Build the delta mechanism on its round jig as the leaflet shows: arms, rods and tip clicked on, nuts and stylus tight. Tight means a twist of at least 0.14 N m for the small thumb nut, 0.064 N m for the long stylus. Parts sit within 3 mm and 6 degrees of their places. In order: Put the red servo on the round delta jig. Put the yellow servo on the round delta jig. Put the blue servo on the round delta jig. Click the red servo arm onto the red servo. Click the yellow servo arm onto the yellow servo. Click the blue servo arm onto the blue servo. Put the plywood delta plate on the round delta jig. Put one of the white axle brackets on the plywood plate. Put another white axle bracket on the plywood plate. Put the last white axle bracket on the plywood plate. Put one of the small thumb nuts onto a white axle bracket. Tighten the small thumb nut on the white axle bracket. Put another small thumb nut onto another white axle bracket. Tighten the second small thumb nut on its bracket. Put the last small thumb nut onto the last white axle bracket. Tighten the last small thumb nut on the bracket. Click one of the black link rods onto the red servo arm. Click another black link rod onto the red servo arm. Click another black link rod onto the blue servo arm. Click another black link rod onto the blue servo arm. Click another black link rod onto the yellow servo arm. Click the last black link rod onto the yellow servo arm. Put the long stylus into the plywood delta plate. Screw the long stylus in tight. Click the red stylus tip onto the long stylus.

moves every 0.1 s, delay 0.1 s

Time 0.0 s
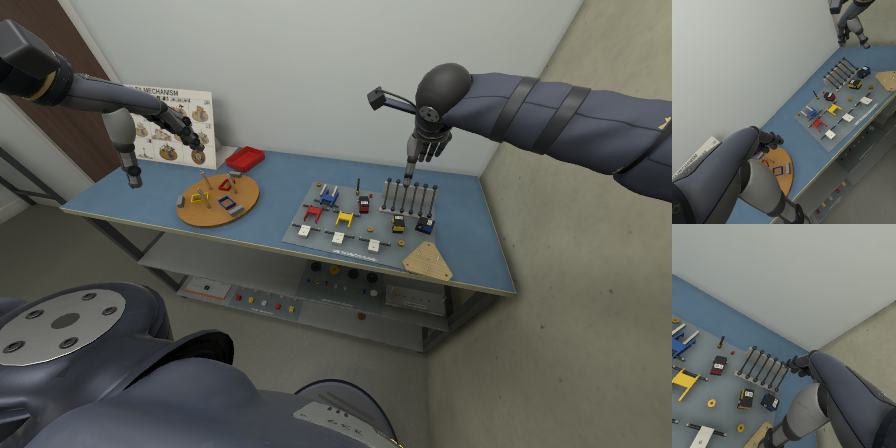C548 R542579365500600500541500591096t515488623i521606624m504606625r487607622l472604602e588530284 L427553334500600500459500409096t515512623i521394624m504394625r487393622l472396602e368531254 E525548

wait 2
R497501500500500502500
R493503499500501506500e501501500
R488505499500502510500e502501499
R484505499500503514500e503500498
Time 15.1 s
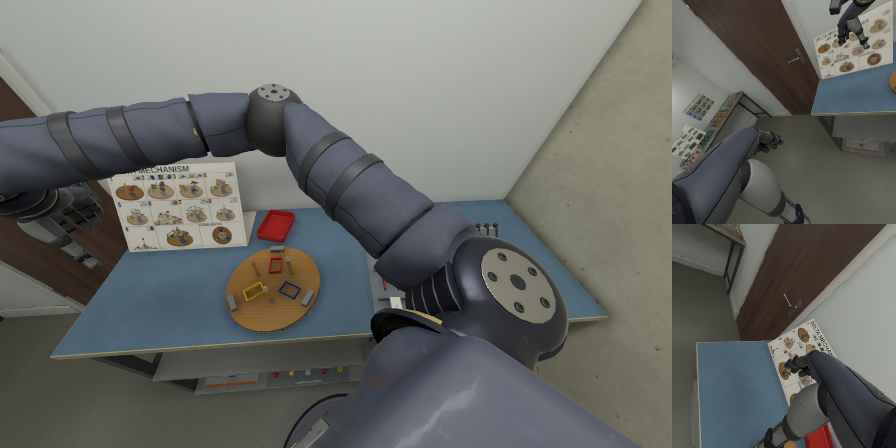C546 R380580310500600500423500564096t515488623i521606624m504606625r487607622l472604602e471534334 L381554191500600500577500437096t515512623i521394624m504394625r487393622l472396602e444532113 E450546

hold
hold
hold
hold
hold
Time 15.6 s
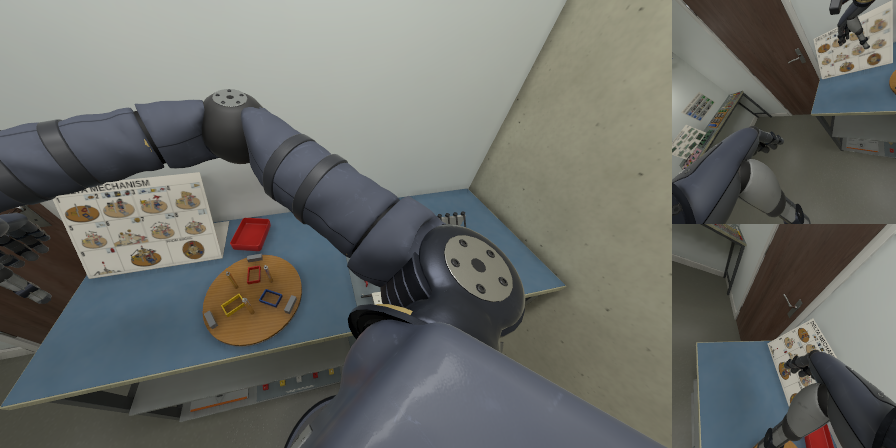C546 R374580299500600500418500557096t515488623i521606624m504606625r487607622l472604602e462534331 L386554180500600500583500444096t515512623i521394624m504394625r487393622l472396602e455532109 E445546

hold
Rr500499500
Ri501500500m501500500r500482501l500494503
Ri502500500r501452490l503467506
Rm502500500r502437461l507440489
Ri502500500r502455449l507442460
Rr502481459l503469455
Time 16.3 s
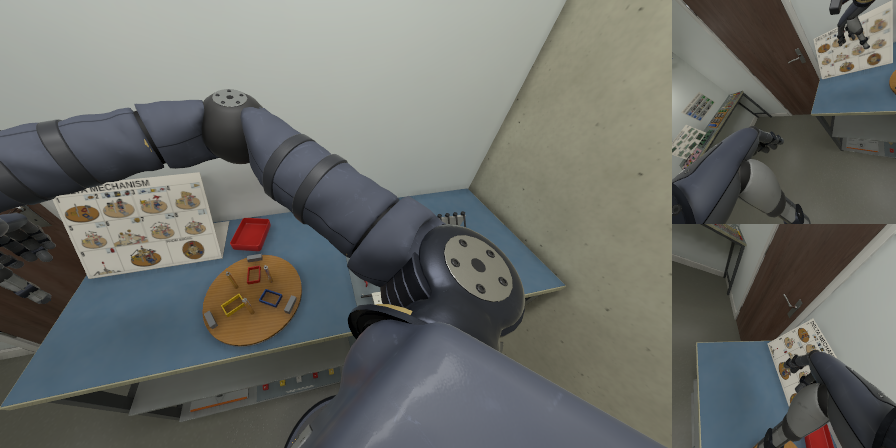C546 R374580299500600500418500557096t515488623i523605624m505606625r488559611l476571608e462534331 L386554180500600500583500444096t515512623i521394624m504394625r487393622l472396602e455532109 E445546

Rr501497482l500495470
Rr500499496l500502489
R501499500t500503501i500494501m500497500r500500495l501500495 L500500501t500497501i500503501m500503500r500503500l500502501
R507494503499501499500t500511501i500485501m500488500 L498502510501502500500t500489501i500511501m500512500r500512500l500509504
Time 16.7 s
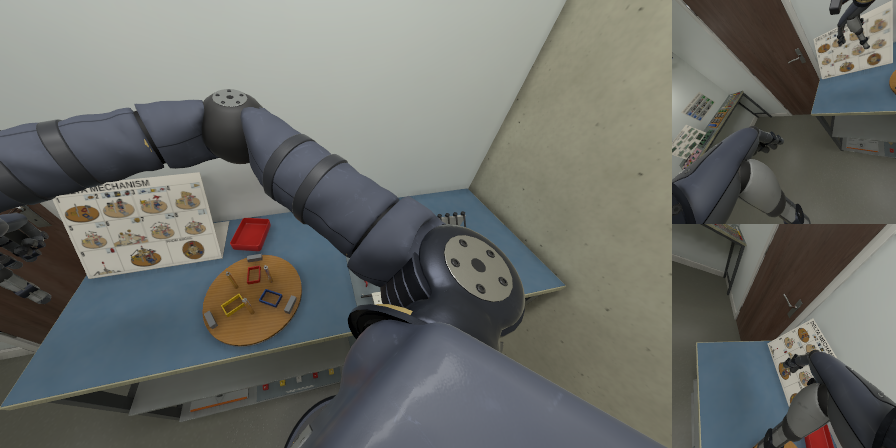C546 R374580299500600500418500557096t515488623i524605624m506606625r490540570l478540563e462534331 L386554180500600500583500444096t515512623i521394624m504394625r487393622l472396602e455532109 E445546

R516489507498502497500t500511501i500486501m500488500 L495504522502504500500t500488501i500511501m500512500r500512500
R529490514497502496500t500513500i500489500m500488500 L491507537503505501500t500487500i500512500m500512500r500512500
R542496520496503495500t500511500i500496500m500488500 L489510548504507501500t500489500i500511500m500512500r500512500l501506503
R549502523496504495500t500506500i500496500m500495500e534498531 L488511553505508501500t500488500i500511500m500512500r500512500l501513503
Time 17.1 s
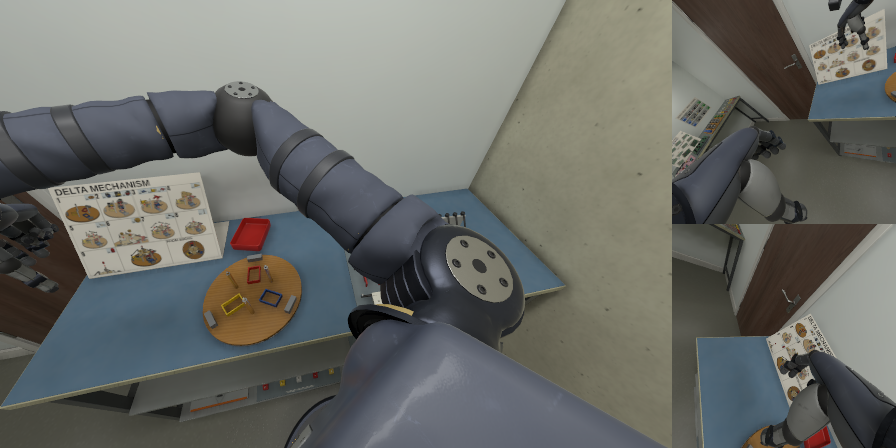C545 R381576302503600498419504559077t515500624i524590626m506594625r490540566l479539559e466532336 L383556190499600503580502440078t515500624i521407626m504406625r487406622l472404606e446532111 E445546

R549505522496503494500t500506500i500496500m500495500e535501529 L488510552505508500500t500486500i500511500m500512500r500512500l501520503
R538505516497502495500t500504500i500499500m500499500e528502521 L491507540504506500500t500488500i500511500m500512500r500512500l500515501
R525504510498502497500t500512500i500496500m500495500r500500498l500500499 L494505526503504501500t500490500i500512500m500512500r500512500l500511500
R518503507499502498500t500502500i500499500m500499500r500501500l499500500 L494504517502503501500t500491500i500512500m500512500r500512500l500510500
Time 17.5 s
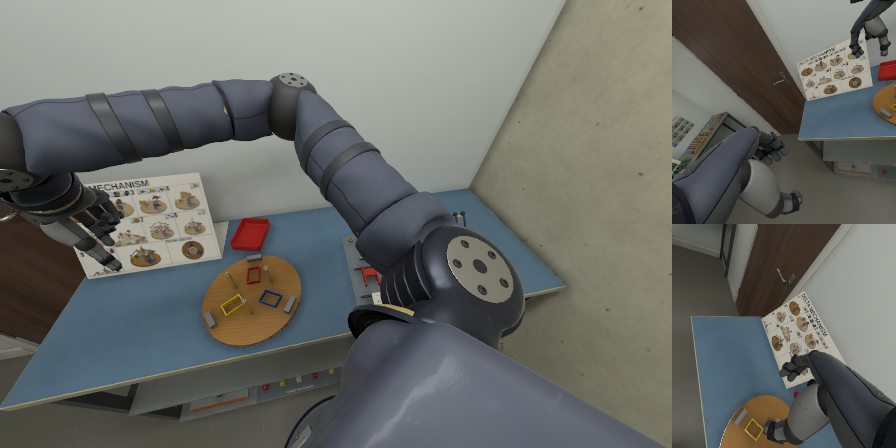C546 R400578310510599492422513562063t515508624i524586626m506587625r490540566l479539559e480532347 L378560210500600509573506431049t515484624i521421626m504421625r488421622l473423610e421540117 E445546

R517503506499501498500t500509500i500494500m500495500r500500498l500500499 L495504516502503500500t500491500i500511500m500511500r500510500l500504500
R517503507498501497500t500495500i500500499m501500500r500500501l500500501 L495504518502503500500t500491500i500506500m500505500r500505500l500504500e459556535
R521504510498501497500i500501500 L494504525502504501500t500496500i500504500m500504500r500503500l500503500e468537535
R534506516498502497500m500502500 L492507537503505500500t500500499m500501500e470527539
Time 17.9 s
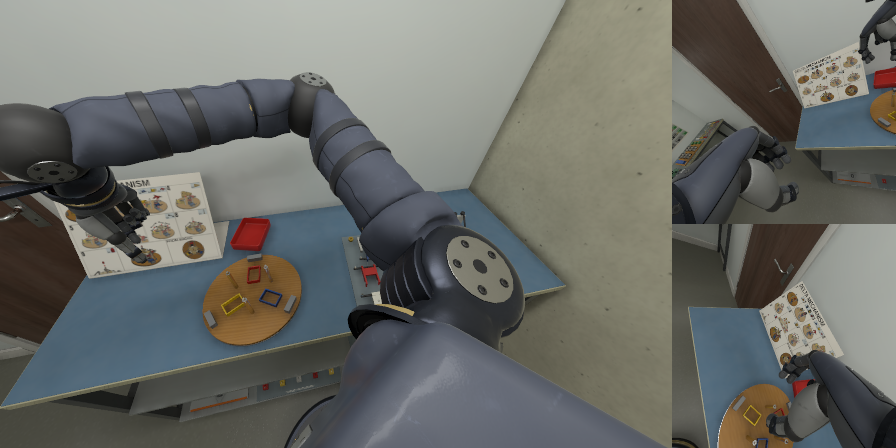C545 R408579314512599490424516563052t515515625i524582625m506583625r490540565l479539559e487534352 L376561219500599513569509429025t515474625i521434626m504434625r488434622l473430610e404561130 E445546

R546507520497503497500 L491509548504507500500t500496499i500504499m500503499e469526547
R551508522497504497500 L490509553504509500500t500498500i500501500m500501500r500501500
R550509522497504497500 L488510554505509500500
R549508521497504497500 L486511553505508500500m500499500
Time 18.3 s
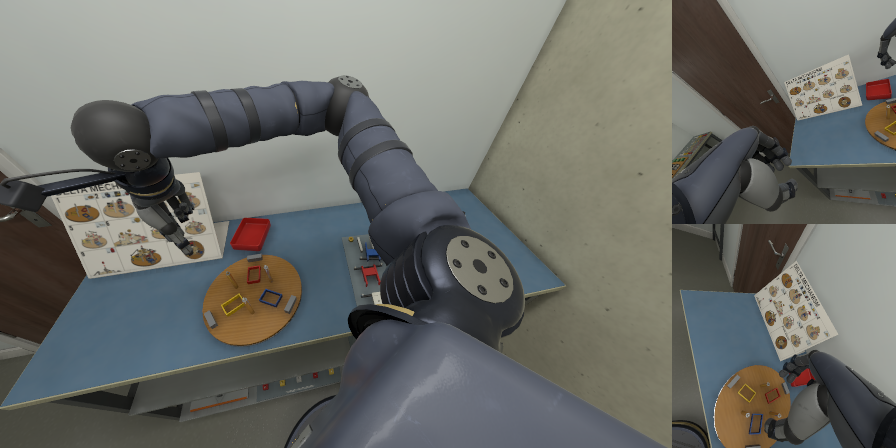C546 R426582321515598486428521566060t515509624i524585626m506585625r490540566l478539560e503536359 L372565237502598517562512422018t515470624i521437625m504437625r488435622l473433610e391572148 E445546

R549507520498503497500e553508508 L487513551505508500500i500499500
R550507520498503497500e555508504 L488517549506508500500
R551508520498503497500 L489524546506508499500
R551509520498504498500 L490535539505508499500
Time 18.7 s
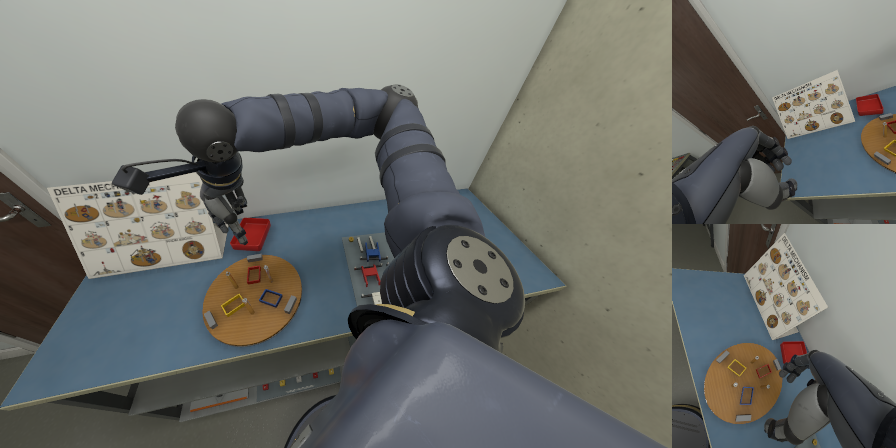C546 R448585330518597481432526569060t515509624i524585626m506585625r490540566l478539560e526541363 L366571260506597524552518416020t515470624i521436626m504436625r488435622l473433610e386579167 E445546

R549508521499504498500 L491544532505508499500
R549507520499503498500 L492549524506507499500
R549507520499503499500 L493553517506507499500
R550508520500504499500 L495555512505508499500
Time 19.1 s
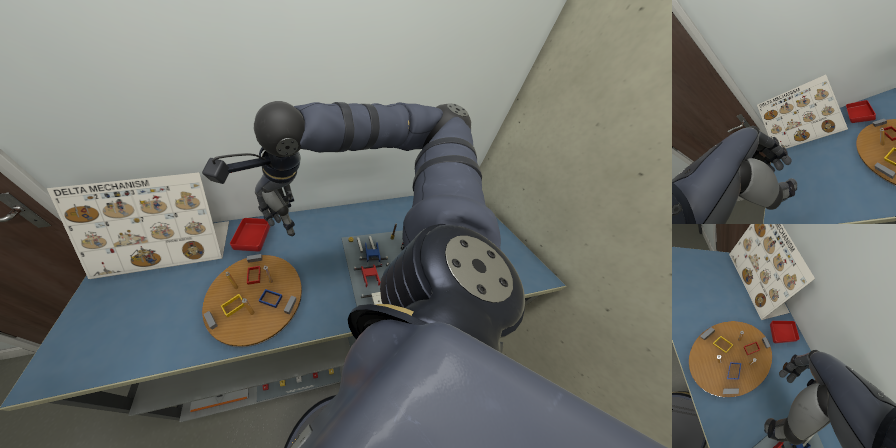C546 R470589339519596478437529572060t515509624i524585626m506585625r490540566l478539560e552548359 L363588275511595530542523412020t515470624i521436626m504436625r488435622l473433610e388590174 E445546

R551508520500504499500 L497555510505508498500
R550508520500503500500 L497555508505508498500
R549508520501503500500e549519459 L497555506505508498500
R550508520501504500500e542522457 L497556503505508498500
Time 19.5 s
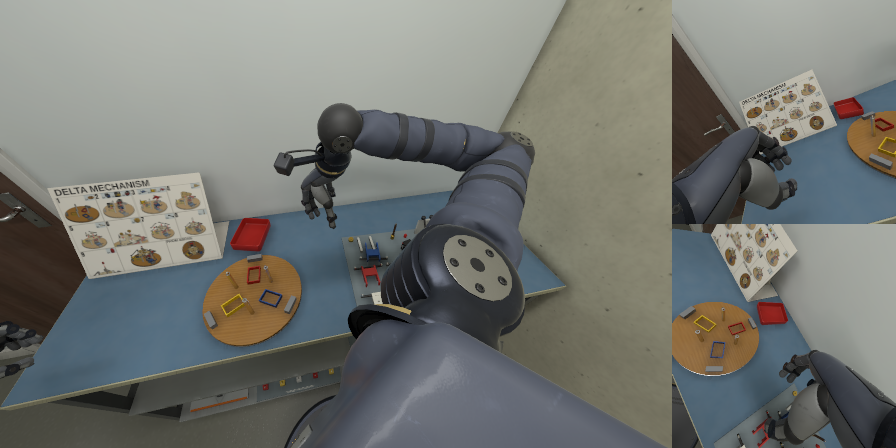C546 R491593348518596476441530575060t515509624i524585626m506585625r490540566l478539560e577555345 L361612281518592534531528409020t515470624i521436626m504436625r488435622l473433610e394601175 E445546

R550508520501504500500 L498553502504507498500
R550508520502504501500 L499544501503506498500
R550507520502503501500e528514453 L499533501503505499500
R550507520502503501500e522514456 L500523500
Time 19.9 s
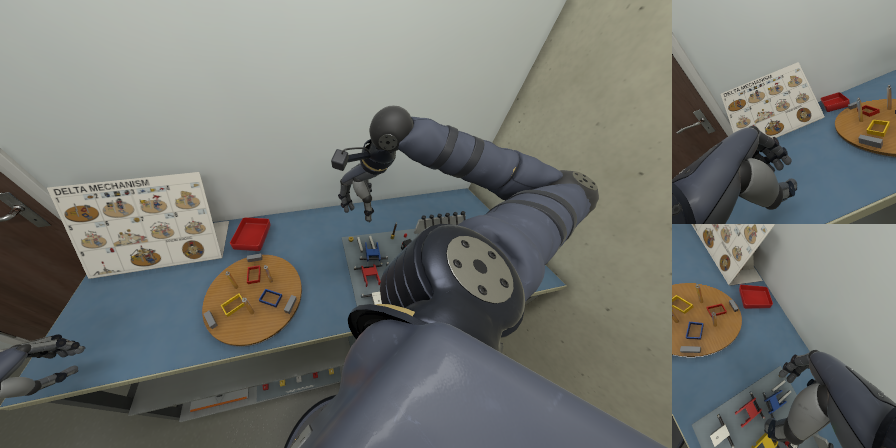C546 R513596357515596477445527579060t515509624i524585626m506585625r490540566l478539560e594563325 L361634282525589538522533408020t515470624i521436626m504436625r488435622l473433610e400608179 E445546

R550508520503504501500e516513459 L500513499501501500500
R550509520503504501500e512511463 L499505499500501500500
R549511520503503501500e509510467
R547518519504503502500e506513468
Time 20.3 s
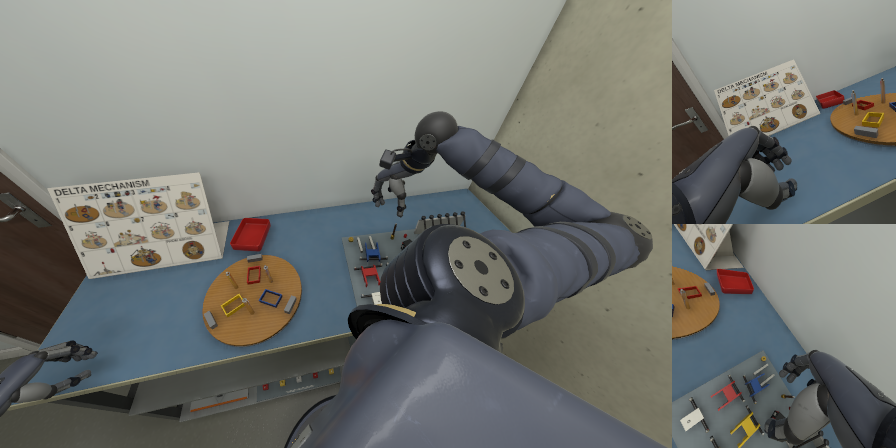C546 R535600366512597480448523582060t515509624i524585626m506585625r490540566l478539560e601569307 L360641282527588539519534408020t515470624i521436626m504436625r488435622l473433610e401610181 E445546

R543526517505504502500e504515469
R537535514505504502500e501516473 L500500500
R530542511505504502500e499517476
R522547508505504502500e501508478
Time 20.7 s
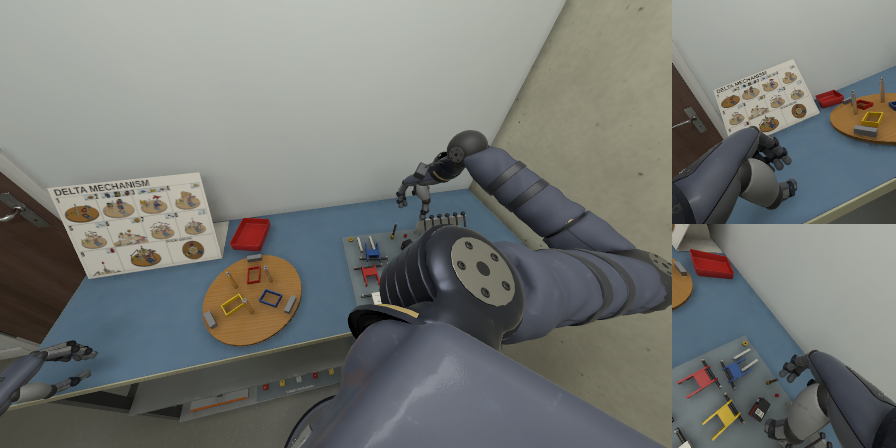C546 R553611374508599485452517586060t515509624i524585626m506585625r490540566l478539560e603575295 L360641282527588538519534408020t515470624i521436626m504436625r488435622l473433610e401610181 E445546

R516551505506504503500e503494483
R511552503506503503500e505486488
R508550502506503502500e504486496
R504543501506503502500e503488502
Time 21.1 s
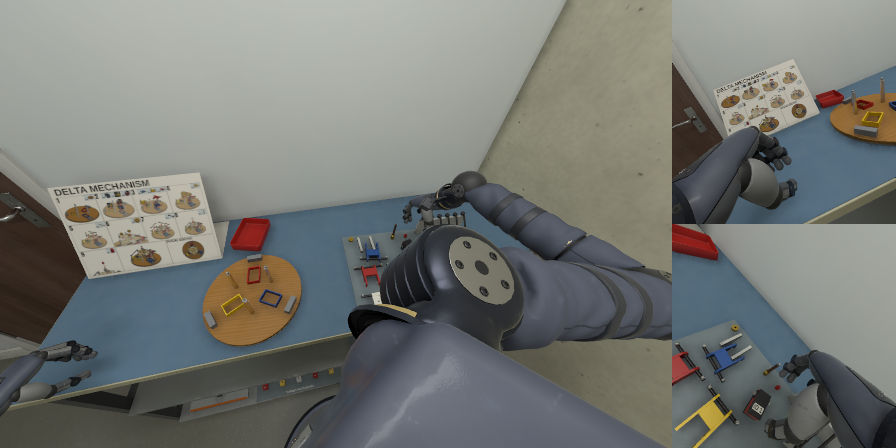C546 R561633377503600492456508590061t515509624i524585626m506585625r490540566l478539560e604575287 L360641282527588538519534408020t515470624i521436626m504436625r488435622l473433610e401610181 E445546

R501533500505503502500e502490504
R500521499503502502500e501494504
R500512499502501501500e500497504 L500500500
Re501495502
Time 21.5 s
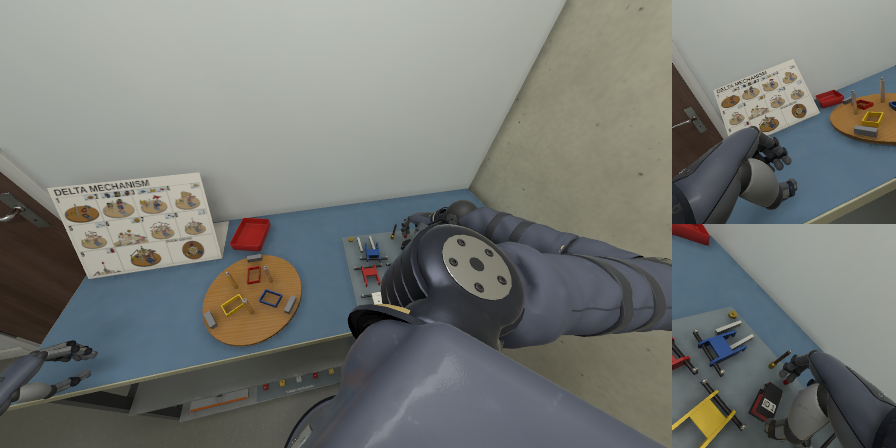C546 R562647377500600499460501592061t515509624i524585626m506585625r490540566l478539560e605571289 L360641282527589538519534408020t515470624i521436626m504436625r488435622l473433610e401610181 E445546

R500501500
Re501495502
hold
hold
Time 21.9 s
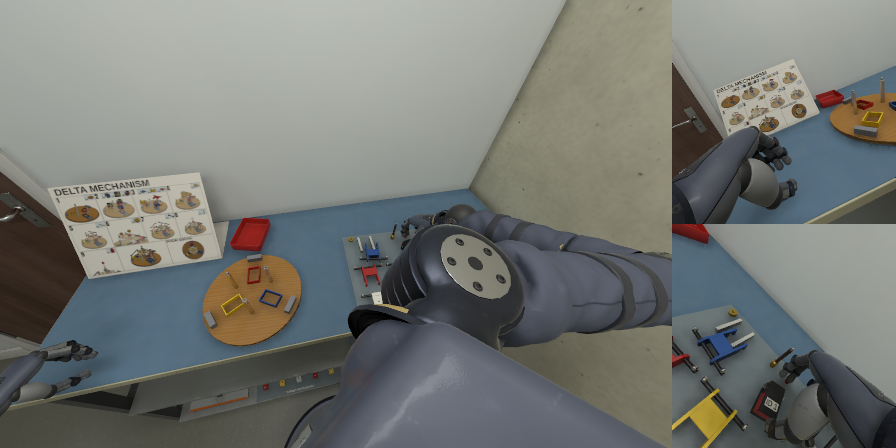C546 R562649377500600500460500592061t515509624i524585626m506585625r490540566l478539560e605569290 L361641282527588538519534408020t515470624i521436626m504436625r488435622l473433610e401610181 E445546

R499501500e500497503
R499503499e500495505
R499512499e500495508
R500519500e499498511
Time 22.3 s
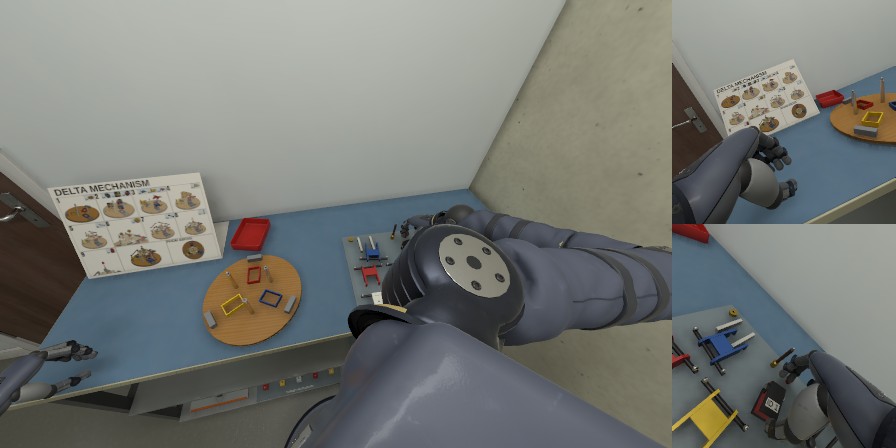C546 R562650377500600500460501592061t515509624i524585626m506585625r490540566l478539560e606567291 L360641282527588538519534408020t515470624i521436626m504436625r488435622l473433610e401610181 E445546

R500516500e499498510
R500510500e499498508
hold
hold
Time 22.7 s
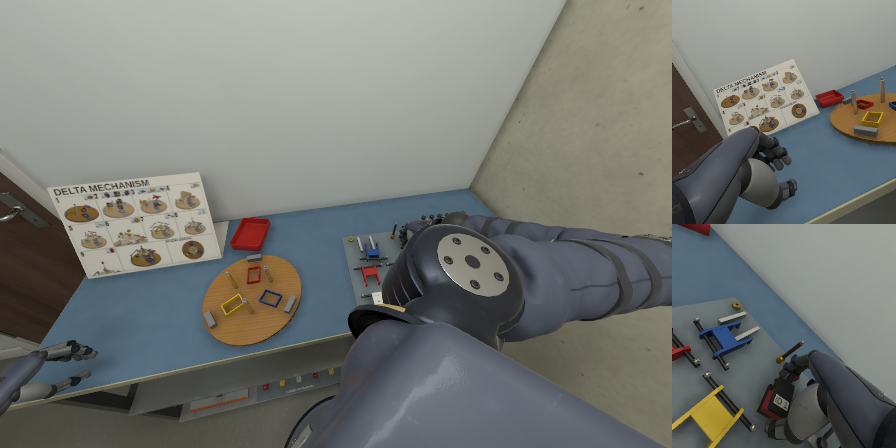C546 R562656377500600499460501592061t515509624i524585626m506585625r490540566l478539560e605566295 L361641282527588538519534408020t515470624i521436626m504436625r488435622l473433610e401610181 E445546

hold
R500500500
Rt500505500i500496500m500496500
Rt500506500m500495500
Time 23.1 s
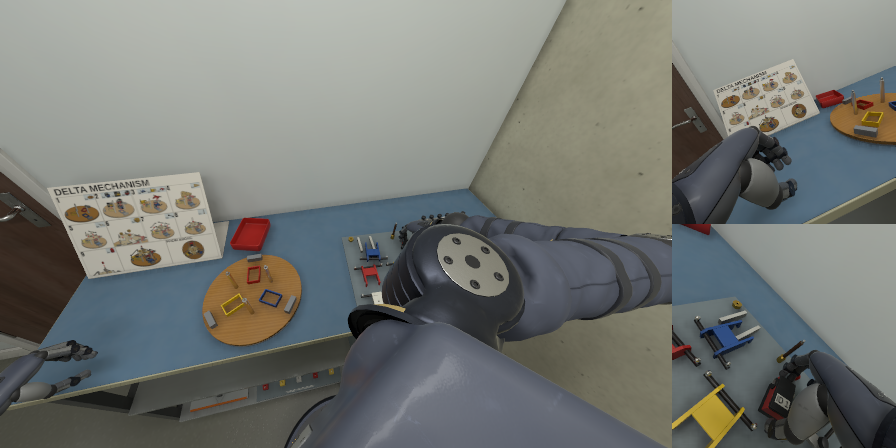C546 R562656377500600500460500592060t515509624i524584626m506585625r490540566l478539560e605566296 L361641282527588538519534408020t515470624i521436626m504436625r488435622l473433610e401610181 E445546

Ri500496500m500495500
Rt500504500i500495500m500495500
Rt500504500i500495500m500495500
Ri500495500m500495500
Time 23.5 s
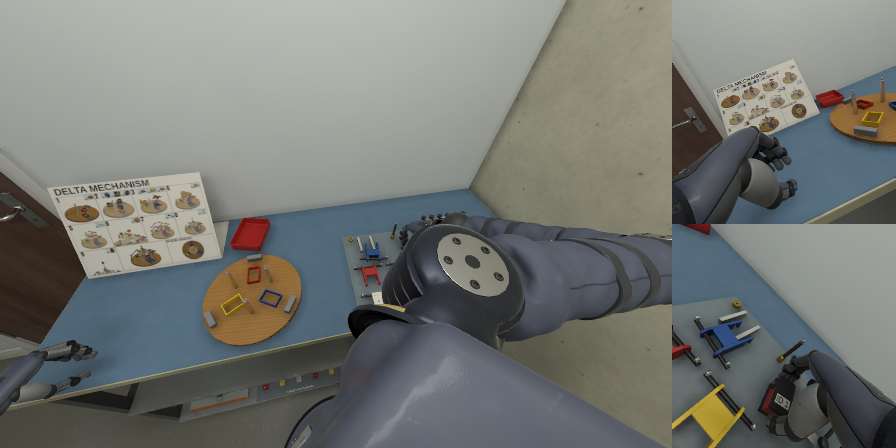C546 R562656377500600500460500592049t515515625i524579626m506579625r490540566l478539560e605566296 L361641282527588538519534408020t515470624i521436626m504436625r488435622l473433610e401610181 E445546

Rt500501500i500499500m500499500
Rt500509499i500496499m500496499r500500499l500500499
Rt501518497i499492499m500493498r500500497l501500497
Rt501523495i499490498m500490497
Rr500500497
Rt502522495i499488498m500488497r500500497l501500497
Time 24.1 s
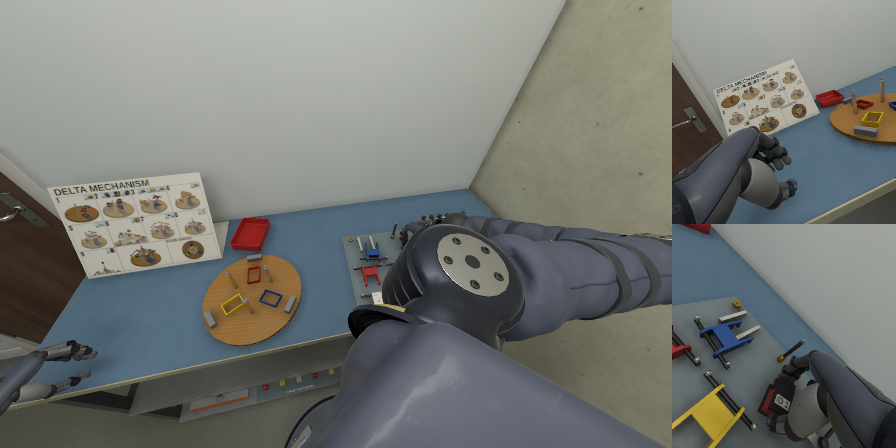C546 R562656377500600500460500592045t515517624i524577625m506577625r490540563l479539557e605566296 L361641282527588538519534408020t515470624i521436626m504436625r488435622l473433610e401610181 E445546

hold
Rr500500497
Rr500500497l500500498
R500498500
R499488500e501487503
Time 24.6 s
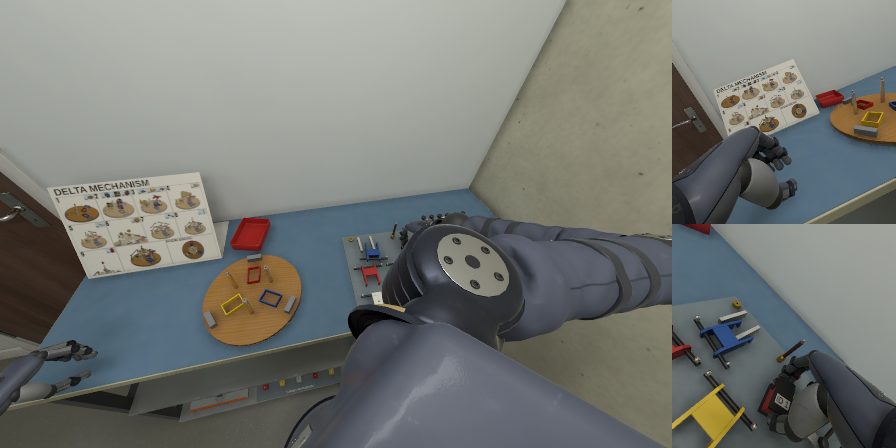C546 R562656377500600500460500592045t515517624i524577625m507577625r490540560l479539554e605566296 L361641282527588538519534408020t515470624i521436626m504436625r488435622l473433610e401610181 E445546

R494477499r500501498l500501498e502476504
R478472495500501500500e501481503
R462471492500502500500e500491503
R452476490500502500500r499501499l500501499e498499509
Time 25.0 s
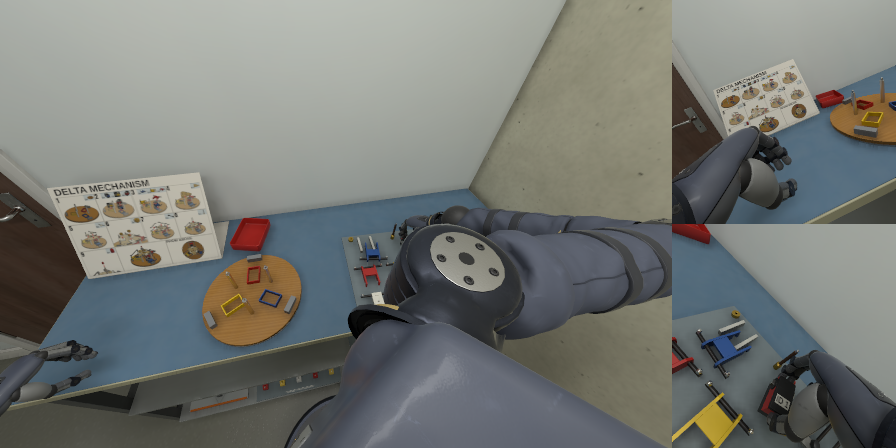C546 R558649376500600500461500592045t515517624i524577625m507577625r491540558l479540552e605560296 L360641282527589538519534408020t515470624i521436626m504436625r488435622l473433610e401610181 E445546

R447483489500502500500e496511514
R446487490500503500500
R446489490r500502499l500501500
R446489489500502500500
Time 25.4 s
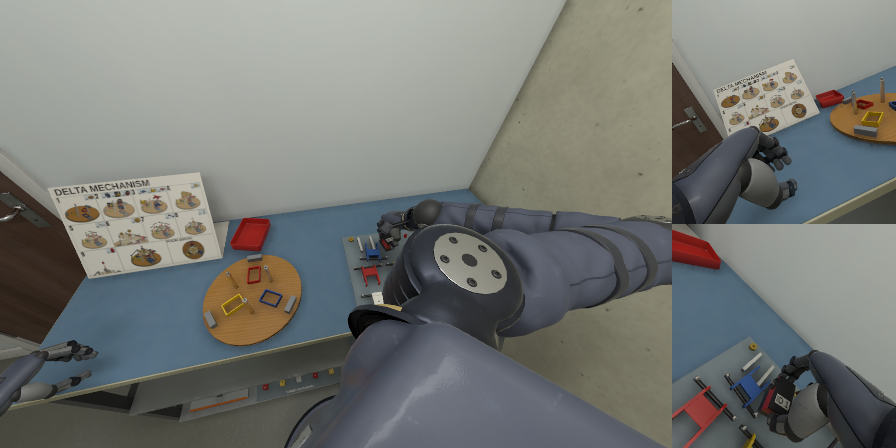C546 R536640372500600500464500593045t516517624i524577625m507577625r490541557l478541551e604564302 L361641282527588538519534408020t515470624i521436626m504436625r488435622l473433610e401610181 E445546

R446490489500502500500e482519539
R445490489500502500500e476507551
R445489490500502500500e467486565
R446490490500502500500e454470572
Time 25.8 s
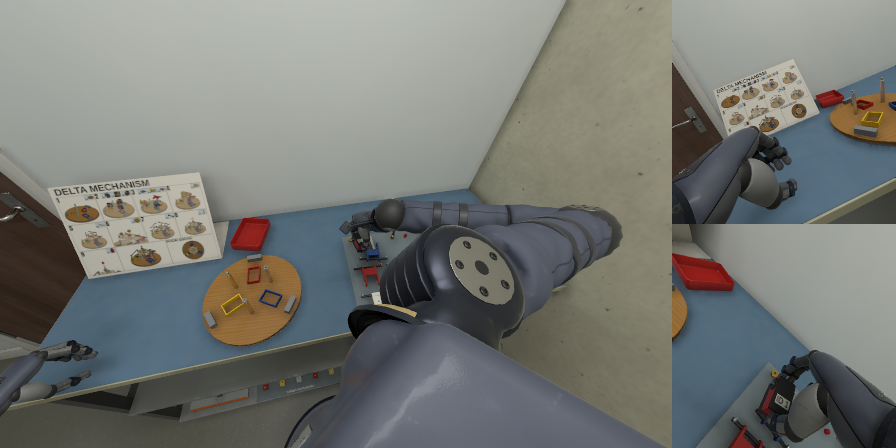C546 R512635367500600500467500594045t516517624i524577625m507577625r490543556l478542551e596570319 L360641282527589538519534408020t515470624i521436626m504436625r488435622l473433610e401610181 E445546

R446490489500502500500e445467569
R445490488500502500500e435473561
R445490488500503500500e431480550
R445489489e431488539 Le499501500
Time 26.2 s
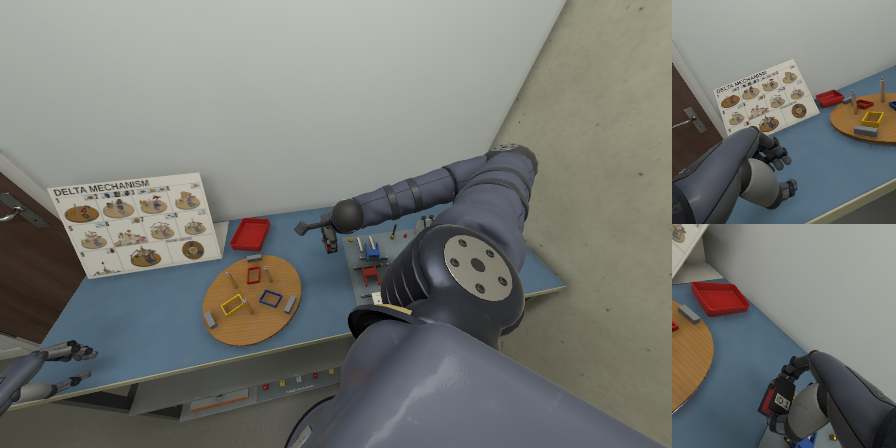C546 R489631362501600501470500595045t516517624i524577625m507577625r490543556l478542551e573558348 L361641282527589538519534408020t515470624i521436626m504436625r488435622l473433610e401610181 E445546

R445490488499502500500
R445491487499502500500
R445489490500502500500
R446491489500502500500
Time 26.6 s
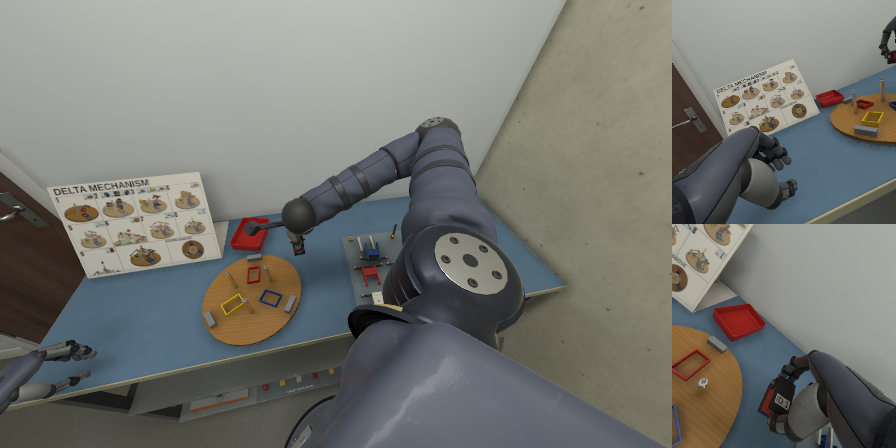C546 R465627357501600500474500596045t516517624i524577625m507577625r490543556l478542551e543553362 L360641282527589538519534408020t515470624i521436626m504436625r488435622l473433610e401610181 E445546

R446495489500502500500
R447504489500502500500
R450514490500502501500
R462529492501502501500e453514491
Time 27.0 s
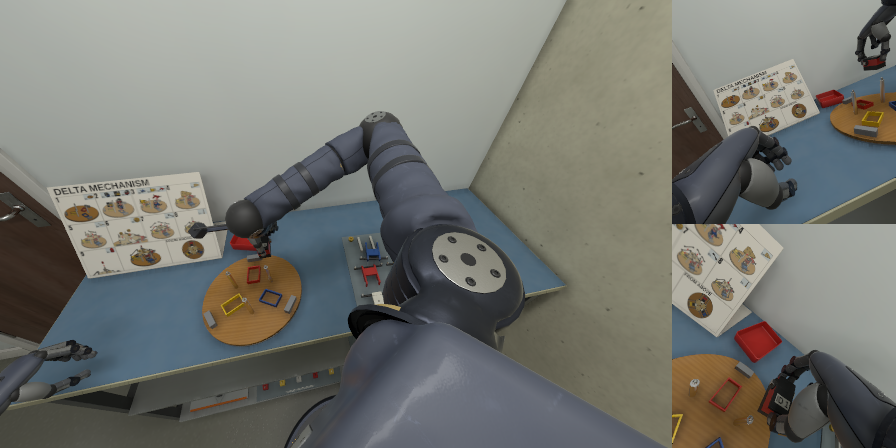C546 R442625353501600500477500597045t516517624i524577625m507577625r490543556l478542551e516552364 L361641282527589538519534408020t515470624i521436626m504436625r488435622l473433610e401610181 E445546

R475542495501502500500e462519490
R488543498e478520493
R497536500500501501500e489519495
R502524500
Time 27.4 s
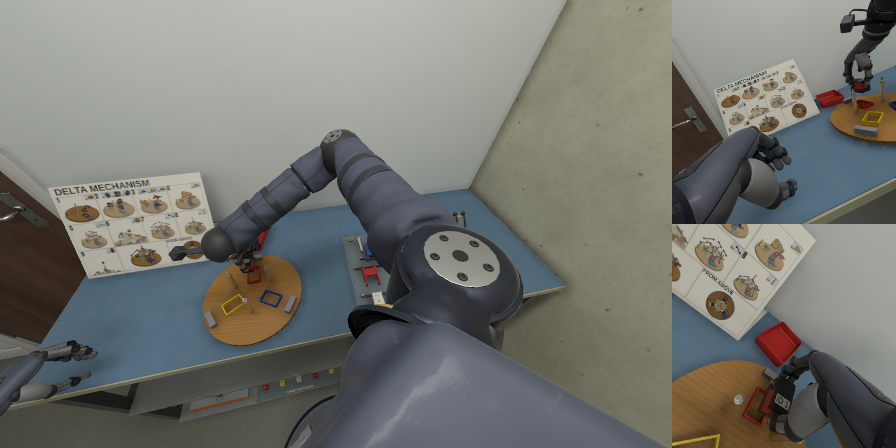C546 R429641350502600500480500598045t516517624i524577625m507577625r490543556l478542551e499560360 L361641282527588538519534408020t515470624i521436626m504436625r488435622l473433610e401610181 E445546

R502514500
R501506500
hold
hold
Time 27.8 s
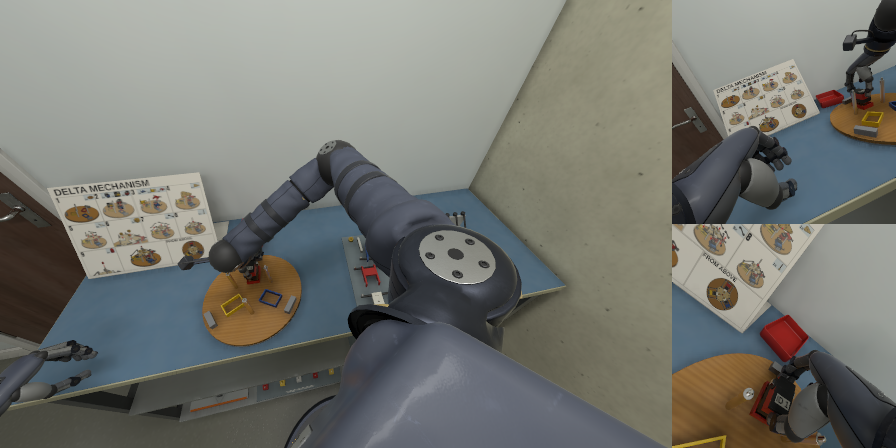C546 R429649350501600501480500598045t516517624i524577625m507577625r490543556l478542551e498564359 L360641282527588538519534408020t515470624i521436626m504436625r488435622l473433610e401610181 E445546

hold
R501501500
R501503500501500499500
R500508500
R500512500
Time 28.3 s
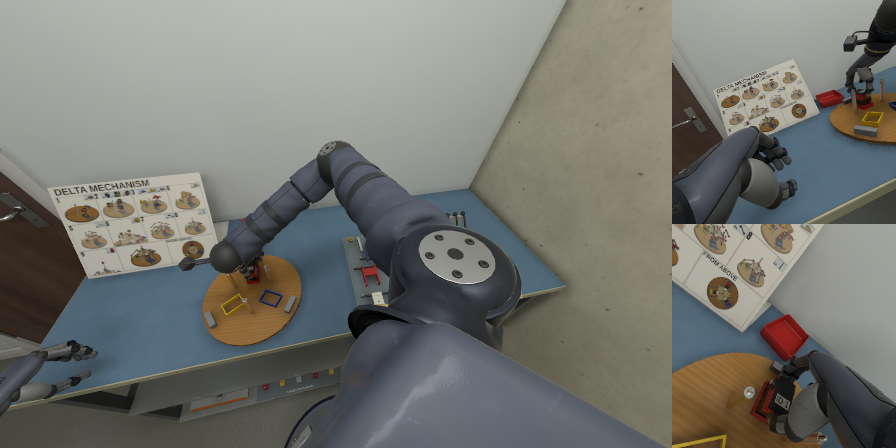C546 R430649350501600501480499598045t516517624i524577625m507577625r490543556l478542551e497564359 L361641282527588538519534408020t515470624i521436626m504436625r488435622l473433610e401610181 E445546

R500511501
R500508500
hold
hold
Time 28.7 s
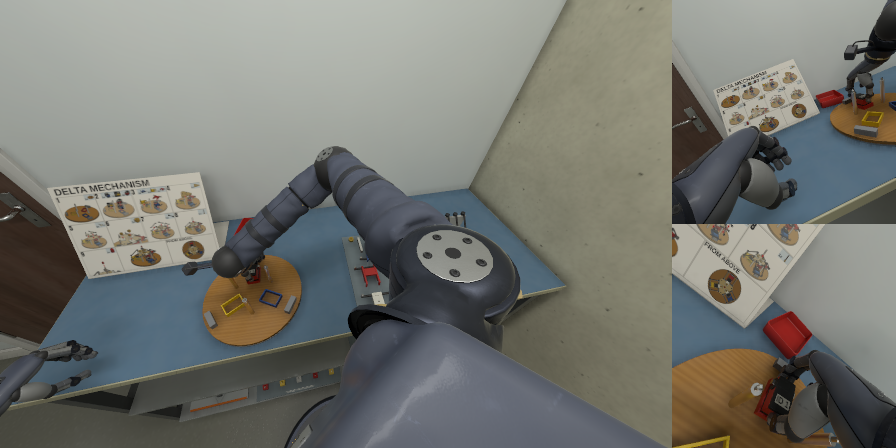C546 R430654350502600501480499598045t515517624i524576625m507577625r490543556l478542551e496567358 L361641282527588538519534408020t515470624i521436626m504436625r488435622l473433610e401610181 E445546

R500500500
hold
hold
Rt502517498i499491499m499491498
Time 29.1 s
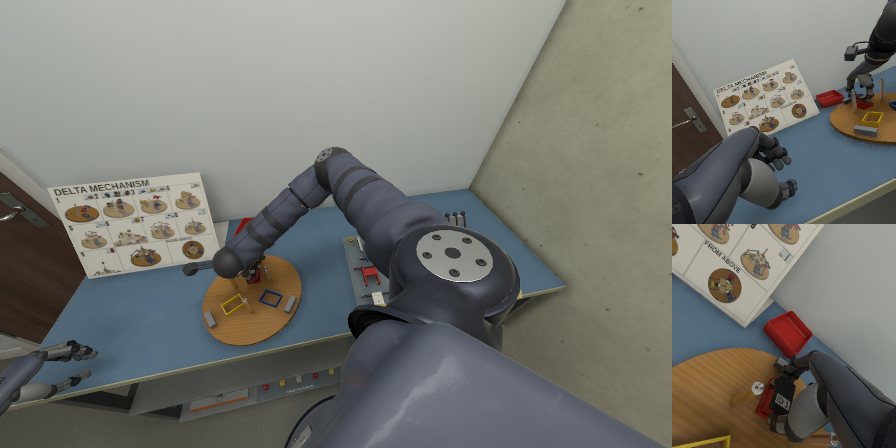C546 R430654350502600501480499598045t515517624i524576625m507577625r490543556l478542551e496567358 L361641282527588538519534408020t515470624i521436626m504436625r488435622l473433610e401610181 E445546

Rt501506500i500497500m500497500
Rt500499500i500501500m500501500
Rt500498500i500502500m500502500
Rt500497500i500503500m500503500
Rt500496500i500504500m500504500
Rt500494500i500506500m500506500r500498504l501498502
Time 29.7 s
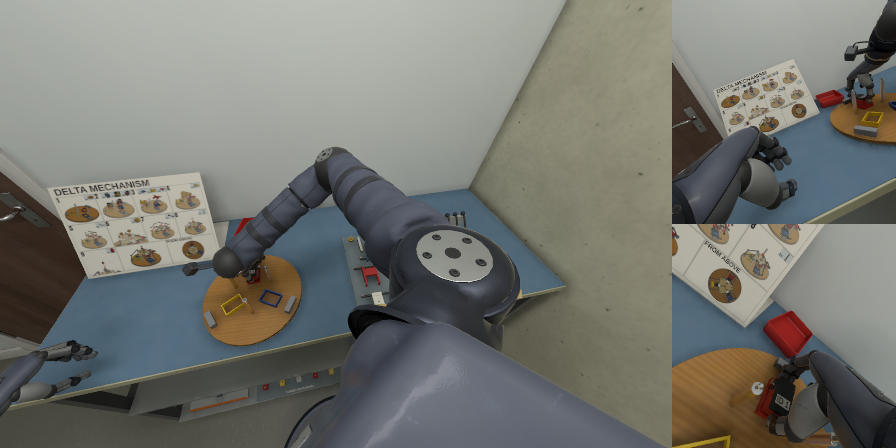C546 R430654350502600501480499598050t515514624i524579626m506579626r490543556l478542551e496567358 L361641282527588538519534408020t515470624i521436626m504436625r488435622l473433610e401610181 E445546

Rt500496500i500504500r500499504l500499503
Rr500498507l501498506
Rl500499504
Rr500500504
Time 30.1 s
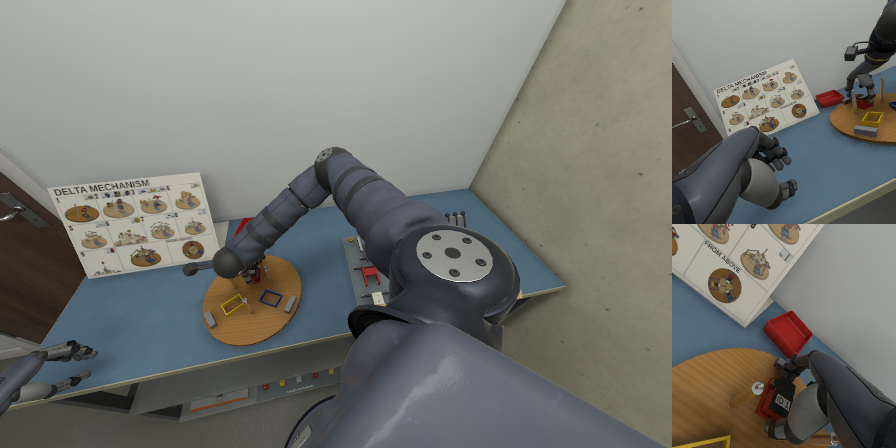C546 R430654350502600501480499598060t515509624i524584626m506585626r490541560l478540554e496567358 L361641282527588538519534408020t515470624i521436626m504436625r488435622l473433610e401610181 E445546

Rr500500502l500500502
Rr500500502
hold
Rr500500502l500500501
R500498500t500504500i500496500m500496500l501500501
R500488500t500505500i500495500m500495500
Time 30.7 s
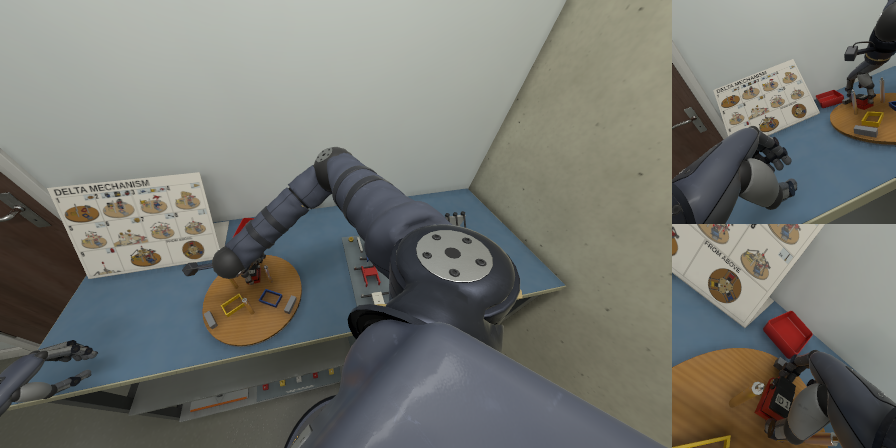C546 R430654350502600501480499598060t515509624i524584626m506585626r490541565l478539558e496567358 L361641282527588538519534408020t515470624i521436626m504436625r488435622l473433610e401610181 E445546

R501476500500499500500t500505500m500495500e505485504
R503463500500497500500t500504500i500495500m500494500e512477507
R507454501500494500500t500504500i500496500e519474508
R520457503500490500500t500504500e535474511
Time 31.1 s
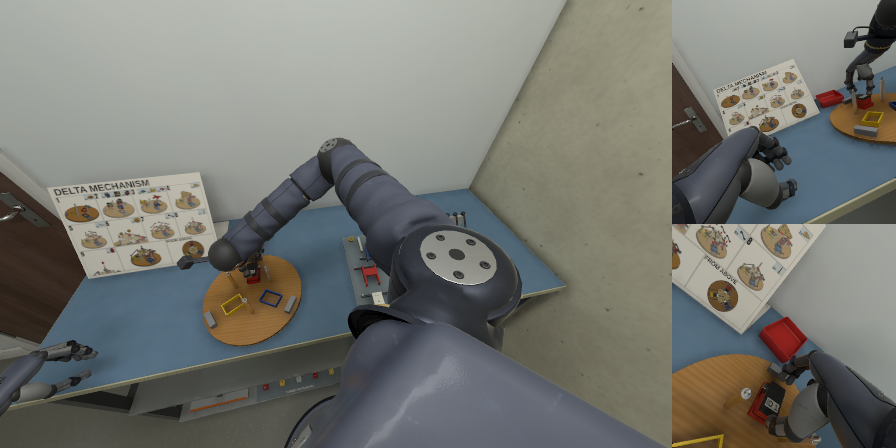C546 R430644350501600502478499598050t515514624i524579626m506579626r490541566l479539559e499561360 L361641282527588538519534408020t515470624i521436626m504436625r488435622l473433610e401610181 E445546

R535467507499486500500i499498500m500498500r500500499
R546481510499485500500t500508499i499495499m500495499r500500498l500500499
R551491511500485500500t500501500i500499500m500499500r500499500l500500501
R552499511500485500500i500501500m500501500
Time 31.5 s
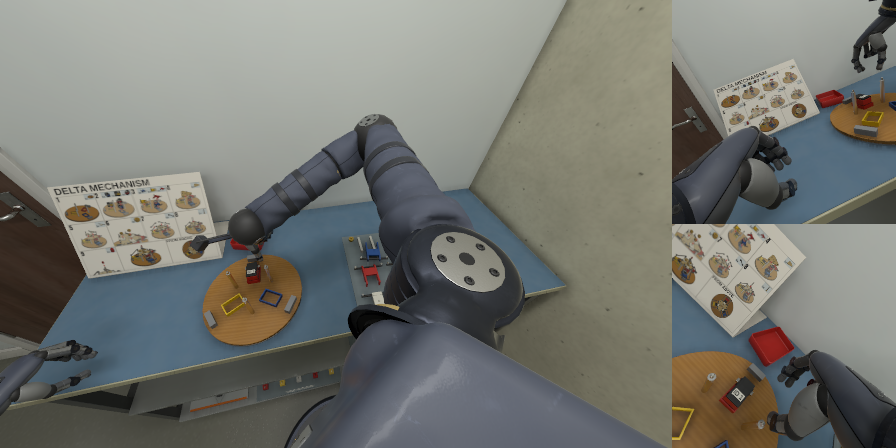C546 R443629353501600501461499592041t515519624i523574625m506575626r490541566l479539559e521553364 L361641282527588538519534408020t515470624i521436626m504436625r488435622l473433610e401610181 E445546

R552502512499486500500r500500501
R552504512499486500500
R552505512500485500500
R552506512500485500500
